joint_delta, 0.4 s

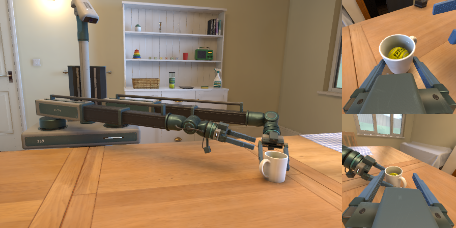R joints -54 200 200 8 -11 -9, 658 669 136, 56 81 -19, 82 -57 0, 80. L joints 56 190 227 56 -85 -87, 677 761 46, 73 -39 -56, -47 -88 0, 80. Torso joints 452. Camera 1405 195 411, -96 21 -20, 21 98 2

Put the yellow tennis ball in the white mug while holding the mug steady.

R503494494519501481500 L500500500500500501500
